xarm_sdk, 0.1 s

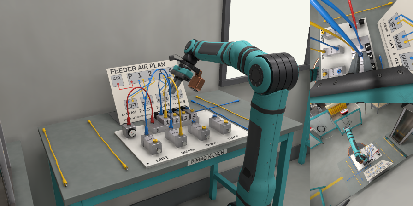R 543 135 183, -9 58 -81, 98 18 1, 12. Camera -724 596 623, 90 -27 -35, -29 -96 -3
arm.set_servo_cartesian([542.5, 135.2, 183.3, 179.0, -35.8, 101.0])
arm.set_gripper_position(90)

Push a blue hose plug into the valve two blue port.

arm.set_servo_cartesian([542.1, 135.0, 150.3, 179.0, -35.8, 101.0])
arm.set_gripper_position(3)
